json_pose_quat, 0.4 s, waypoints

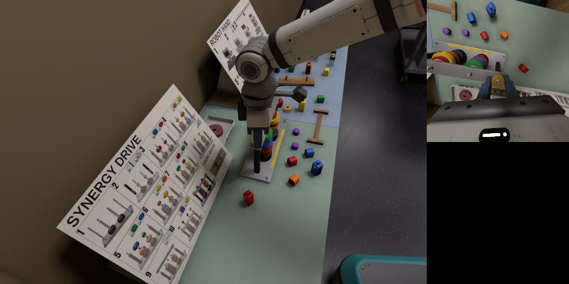R 608 -240 156, 0 0 -100, 2 100 0, 27. Camera 621 206 638, 15 -66 -73, -99 -9 -12
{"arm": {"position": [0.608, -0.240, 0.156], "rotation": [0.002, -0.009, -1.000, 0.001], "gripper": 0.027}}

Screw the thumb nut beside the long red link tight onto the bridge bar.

{"arm": {"position": [0.609, -0.239, 0.156], "rotation": [0.002, -0.011, -1.000, 0.001], "gripper": 0.037}}
